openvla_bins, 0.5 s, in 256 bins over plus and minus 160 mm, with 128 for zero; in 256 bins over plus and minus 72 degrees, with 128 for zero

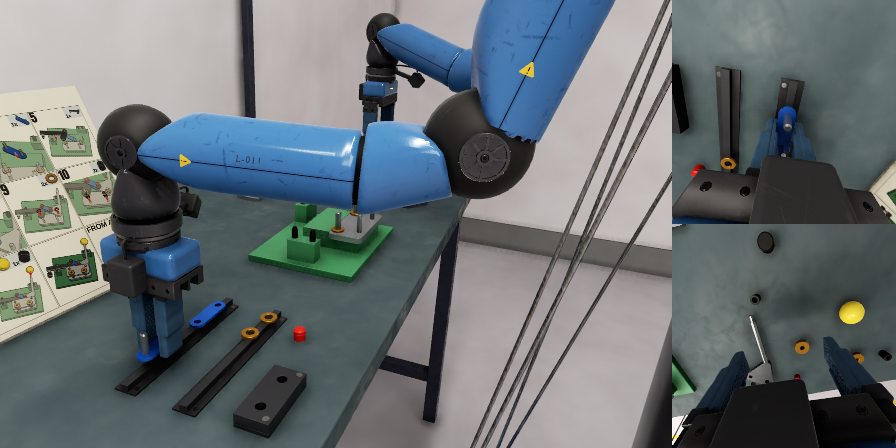R 96 -202 1201, -3 93 37, 42 -33 85, 94. L -198 129 593, -3 93 37, -92 -18 36, 19. Base. Camera 379, 3 -93 -37

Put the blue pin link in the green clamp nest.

128 128 128 128 128 128 255 138 85 132 128 135 131 39 128 128 128
